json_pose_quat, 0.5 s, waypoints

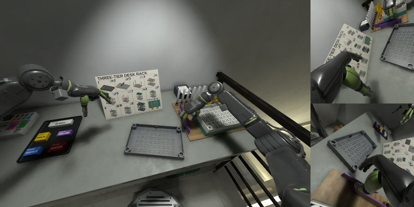R 493 -200 101, 0 0 -100, -20 98 0, 40, tips 15 19 124, 24 73 126, 6 75 125, -10 40 66, -21 39 59. L 452 271 246, 0 0 -100, -77 64 0, 96, tips 15 12 123, 23 -106 124, 6 -106 125, -10 -40 66, -21 -39 60. Base. Head 0 43. Camera 107 -1 593, 73 0 -68, 0 -100 0
{"right": {"position": [0.493, -0.200, 0.101], "rotation": [0.001, 0.101, -0.995, -0.001], "gripper": 0.040, "thumb": [0.015, 0.019, 0.124], "index": [0.024, 0.073, 0.126], "middle": [0.006, 0.075, 0.125], "ring": [-0.010, 0.040, 0.066], "little": [-0.021, 0.039, 0.059]}, "left": {"position": [0.452, 0.271, 0.246], "rotation": [0.003, 0.422, -0.906, 0.000], "gripper": 0.096, "thumb": [0.015, 0.012, 0.123], "index": [0.023, -0.106, 0.124], "middle": [0.006, -0.106, 0.125], "ring": [-0.010, -0.040, 0.066], "little": [-0.021, -0.039, 0.060]}, "base": [0.000, 0.000, 0.000], "head": [0.000, 0.749]}

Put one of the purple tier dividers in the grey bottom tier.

{"right": {"position": [0.493, -0.200, 0.088], "rotation": [-0.001, 0.101, -0.995, -0.001], "gripper": 0.024, "thumb": [0.015, 0.029, 0.124], "index": [0.023, 0.064, 0.125], "middle": [0.006, 0.065, 0.125], "little": [-0.021, 0.039, 0.060]}, "left": {"middle": [0.005, -0.106, 0.125]}, "base": [0.000, 0.001, 0.000], "head": [0.002, 0.749]}
